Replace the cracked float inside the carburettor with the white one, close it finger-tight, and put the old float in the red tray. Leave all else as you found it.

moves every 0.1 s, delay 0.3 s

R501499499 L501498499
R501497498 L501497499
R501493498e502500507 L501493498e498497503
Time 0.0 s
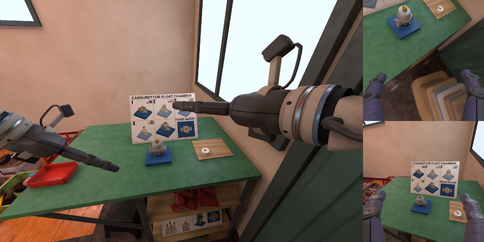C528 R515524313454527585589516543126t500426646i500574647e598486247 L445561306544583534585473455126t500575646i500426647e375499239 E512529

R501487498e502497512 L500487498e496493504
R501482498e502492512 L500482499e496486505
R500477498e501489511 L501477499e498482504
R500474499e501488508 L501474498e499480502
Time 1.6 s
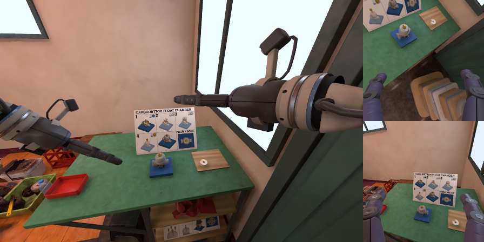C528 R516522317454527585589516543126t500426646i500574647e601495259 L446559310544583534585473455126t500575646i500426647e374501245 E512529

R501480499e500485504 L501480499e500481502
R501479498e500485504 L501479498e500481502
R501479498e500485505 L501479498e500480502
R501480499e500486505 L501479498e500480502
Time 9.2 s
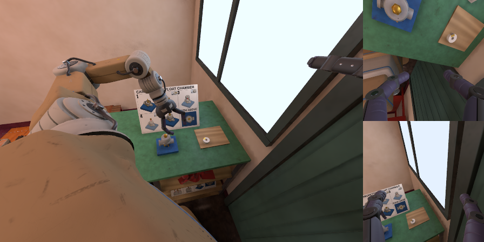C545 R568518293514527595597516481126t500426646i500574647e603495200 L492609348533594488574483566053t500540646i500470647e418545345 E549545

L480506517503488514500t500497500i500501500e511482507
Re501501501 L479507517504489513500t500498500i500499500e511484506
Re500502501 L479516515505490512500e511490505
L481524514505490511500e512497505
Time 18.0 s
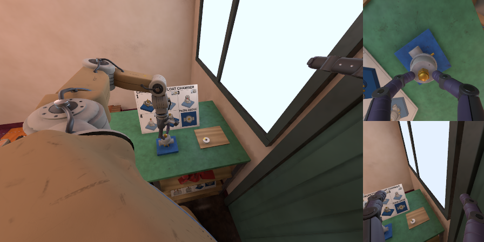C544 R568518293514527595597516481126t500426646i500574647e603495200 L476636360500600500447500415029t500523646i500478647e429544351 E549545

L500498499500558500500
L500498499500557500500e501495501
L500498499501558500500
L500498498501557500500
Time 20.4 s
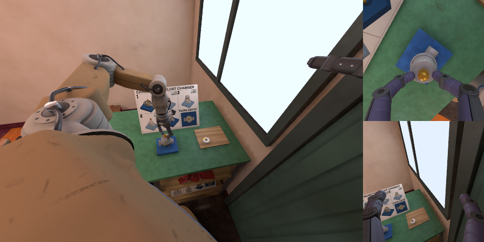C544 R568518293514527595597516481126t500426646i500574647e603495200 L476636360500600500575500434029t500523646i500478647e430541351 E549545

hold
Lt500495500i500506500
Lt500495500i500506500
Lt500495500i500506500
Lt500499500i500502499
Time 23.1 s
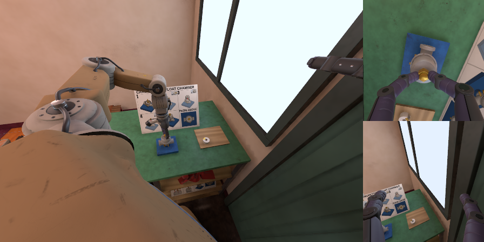C544 R568518293514527595597516481126t500426646i500574647e603495200 L476636360500600500437500578013t500515645i500486646e429543351 E549545

L500497499500444500500
L500497499500446500500
L500498499500446500500
L500497499500446500500
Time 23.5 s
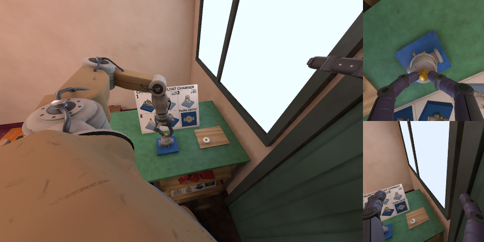C544 R568518293514527595597516481126t500426646i500574647e603495200 L476636360500600500400500505013t500515645i500486646e429543351 E549545

L500497499500444500500
L500498499500445500500e502498501
L500498499500449500500
L500497499500469500500
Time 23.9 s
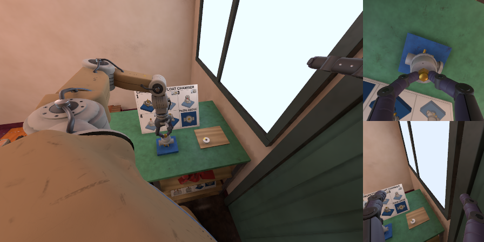C544 R568518293514527595597516481126t500426646i500574647e603495200 L476636360500600500428500430013t500515645i500486646e429545351 E549545

L499497499500489500500
hold
hold
Lt500490496i500515494
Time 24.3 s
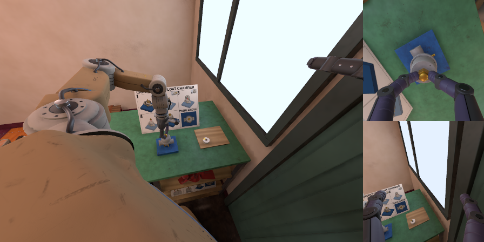C544 R568518293514527595597516481126t500426646i500574647e603495200 L476636360501600500480500402013t500515646i500486646e429544351 E549545

Lt500501500i500501500
Lt500502500i500498500
L500498498t500504500i500496500
Lt500506500i500493500
Lt500506500i500493500
Lt500503500i500495500
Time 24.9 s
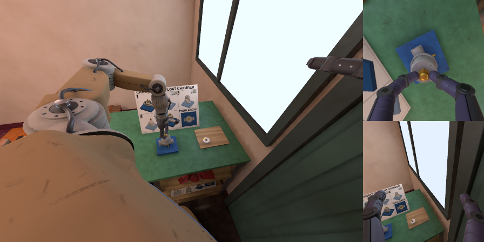C544 R568518293514527595597516481126t500426646i500574647e603495200 L476636360501600500480500402018t500518646i500484647e429544351 E549545

hold
L500498499500513500500
L500498499500536500500
L500498498501552500500
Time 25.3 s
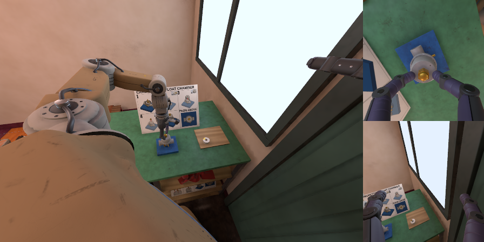C544 R568518293514527595597516481126t500426646i500574647e603495200 L476636360500600500477500403029t500523646i500477647e429544351 E549545

L500499498501557500500
L499499499500558500500
L500498499500558500500
L500498499500558500500e504496502
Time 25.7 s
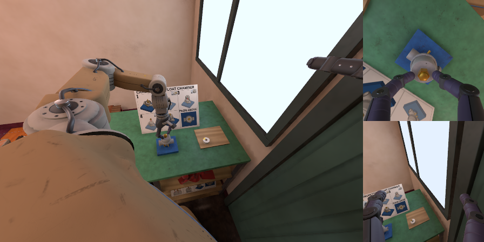C544 R568518293514527595597516481126t500426646i500574647e603495200 L476636360500600500423500436029t500523646i500477647e429544351 E549545

L500498498500559500500
L500498499501558500500
L500498499501556500500
L500498498500557500500
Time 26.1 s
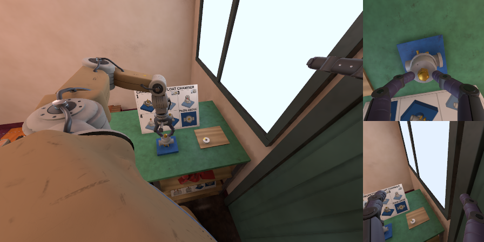C544 R568518293514527595597516481126t500426646i500574647e603495200 L476636360500600500402500519029t500523646i500477647e429543351 E549545

L500499498500558500500
L500499499500558500500
L500498499500558500500e502498501
L500498499501558500500
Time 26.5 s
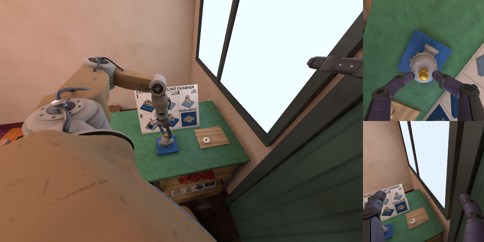C544 R568518293514527595597516481126t500426646i500574647e603495200 L476636360500600500461500592029t500523646i500477647e429543351 E549545

L500498498501557500500
L499498498500557500500
L499499498500557500500e502497501
L500499499500557500500
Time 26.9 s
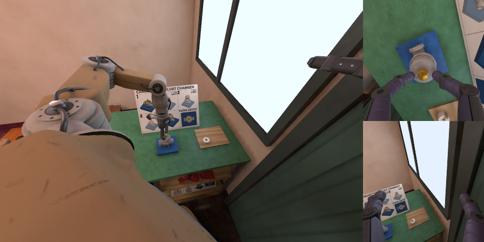C544 R568518293514527595597516481126t500426646i500574647e603495200 L476636360500600500536500593029t500523646i500477647e430542351 E549545

L501498499500557500500
L500498498500557500500
L499498498500558499500
L499498499500557499500e501496501
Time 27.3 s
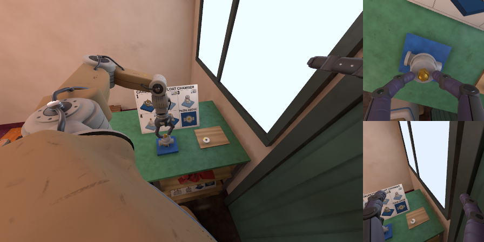C544 R568518293514527595597516481126t500426646i500574647e603495200 L476636360500600500594500534029t500523646i500477647e430542351 E549545

L500498499501558500500
L501498499501544500500
L500498499500522500500
hold
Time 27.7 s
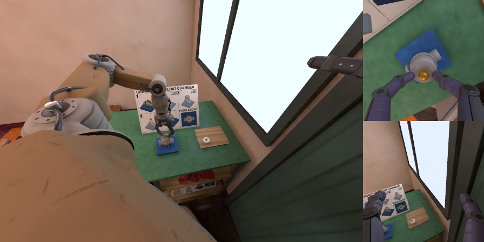C544 R568518293514527595597516481126t500426646i500574647e603495200 L476636360500600500586500449029t500523646i500477647e430540351 E549545

hold
hold
L500499498t500495500i500505500
hold
Lt500495500i500505500
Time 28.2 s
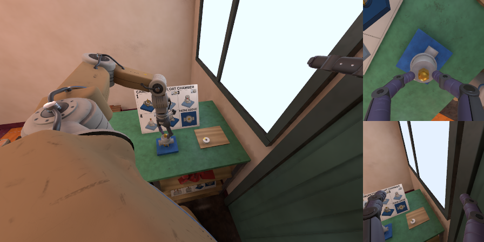C544 R568518293514527595597516481126t500426646i500574647e603495200 L476636360500600500575500434029t500523646i500477647e430540351 E549545

Lt500495500i500505500
Lt500495500i500505500
Lt500495500i500505500
Lt500497499i500505498
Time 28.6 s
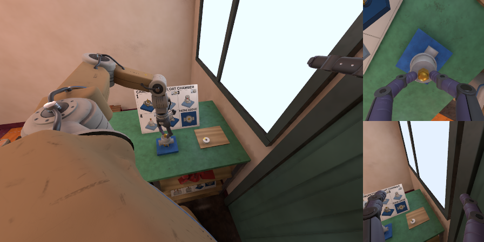C544 R568518293514527595597516481126t500426646i500574647e603495200 L476636360500600500575500434017t500517646i500483647e430540351 E549545

Lt500490495i500516493
Lt500483492i500526487
Lt500481491i500528486
L500498499500492500500t500481491
L500498499500479500500
L500497499500466500500
L500497499500454500500
L500498499501447500500
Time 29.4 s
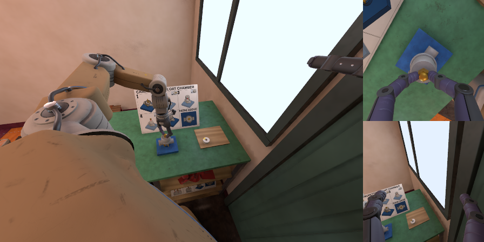C544 R568518293514527595597516481126t500426646i500574647e603495200 L476636360500600500581500441013t500515646i500486646e430541351 E549545

L500498498501445500500
L500497498500445500500
L500497499500446500500e502498501
L500498499500445500500
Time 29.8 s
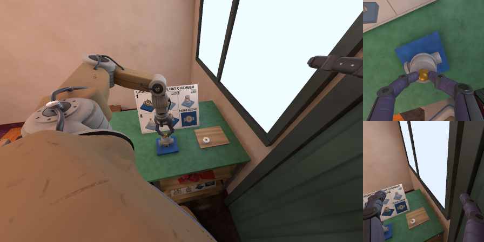C544 R568518293514527595597516481126t500426646i500574647e603495200 L476636360500600500598500518013t500515646i500486646e430542351 E549545

L500498498500445500500
L500497498500446500500
L500497499500446500500
L500498499500444500500
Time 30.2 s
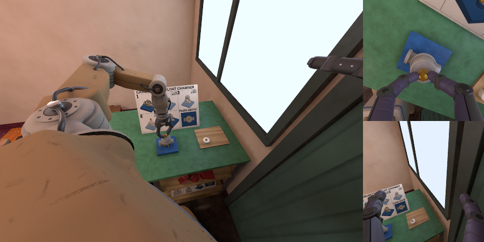C544 R568518293514527595597516481126t500426646i500574647e603495200 L476636360500600500561500579013t500515646i500485646e430542351 E549545

L500497499500445500500
L500497499500444500500e501497501
L500498499500445500500
L500497499500445500500
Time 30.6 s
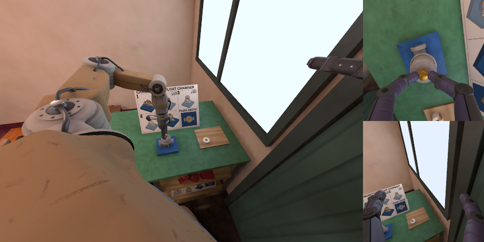C545 R568518293514527595597516481126t500426646i500574647e603495200 L476636360500600500484500599013t500515646i500485646e429543351 E549545

L500497499500445500500
L500498499500445500500
L500498499500446500500
L500497499500446500500
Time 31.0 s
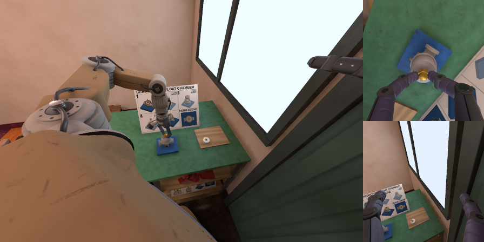C544 R568518293514527595597516481126t500426646i500574647e603495200 L476636360500600500416500554013t500515646i500485646e429543351 E549545

L500497499500446500500
L500498499500445500500
L500498499500445500500e502498501
L500497499500445500500
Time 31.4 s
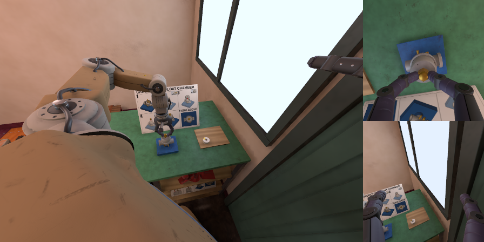C544 R568518293514527595597516481126t500426646i500574647e603495200 L476636360500600500406500465013t500515646i500485646e429544351 E549545

L500497499500444500500
L500498499500458500500
L500498499500480500500
L500497499501495500500
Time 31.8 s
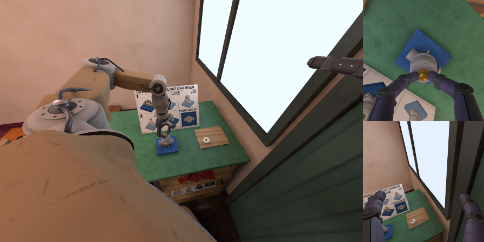C544 R568518293514527595597516481126t500426646i500574647e603495200 L476636360500600500454500411013t500515646i500486646e429544351 E549545

hold
L500498499500500500500
Lt500490496i500514494
Lt500500501i500501500
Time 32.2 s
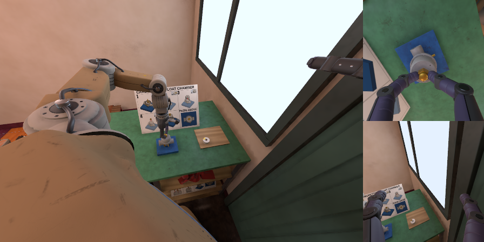C544 R568518293514527595597516481126t500426646i500574647e603495200 L476636360500600500480500402013t500515646i500486646e429544351 E549545

Lt500502500i500498500
Lt500504500i500496500
Lt500506499i500493500
Lt500507499
Lt500504500
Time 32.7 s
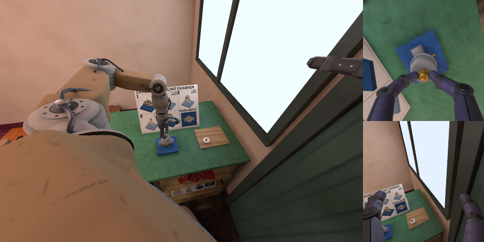C544 R568518293514527595597516481126t500426646i500574647e603495200 L476636361500600500480500402018t500518646i500483647e429544351 E549545

hold
L500498498500513500500
L500498498500536500500
L500498499500552500500
